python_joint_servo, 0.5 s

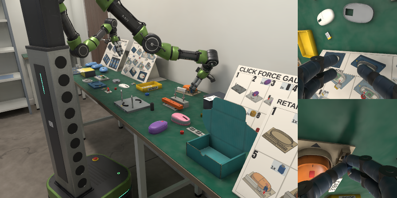R joints 43 35 44 42 -86 126, 510 -498 42, -27 44 -86, -94 -31 14, 0, tips 0 -9 145, 12 7 147, -12 8 146. L joints 1 14 110 -6 -109 -121, 530 175 204, -8 -48 -87, 48 75 -46, 28, tips 0 23 145, 12 -22 146, -12 -22 146. Torso joints 687. Base. Camera -686 -1239 505, 69 64 -35, 67 -74 -5
right.servo_j([0.755, 0.617, 0.767, 0.728, -1.502, 2.201])
right.gripper.move(0.000)
right.move_thumb(0.000, -0.009, 0.145)
right.move_index(0.012, 0.007, 0.147)
right.move_middle(-0.012, 0.008, 0.146)
left.servo_j([0.024, 0.240, 1.918, -0.113, -1.905, -2.107])
left.gripper.move(0.028)
left.move_thumb(0.000, 0.023, 0.145)
left.move_index(0.012, -0.022, 0.146)
left.move_middle(-0.012, -0.022, 0.146)
torso.move(0.687)
base.move(0.000, 0.000, 0.000)

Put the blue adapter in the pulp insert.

right.servo_j([0.752, 0.612, 0.780, 0.728, -1.504, 2.208])
right.move_thumb(0.000, -0.004, 0.143)
right.move_index(0.012, 0.005, 0.146)
right.move_middle(-0.012, 0.003, 0.145)
left.move_index(0.012, -0.022, 0.147)
left.move_middle(-0.012, -0.022, 0.147)
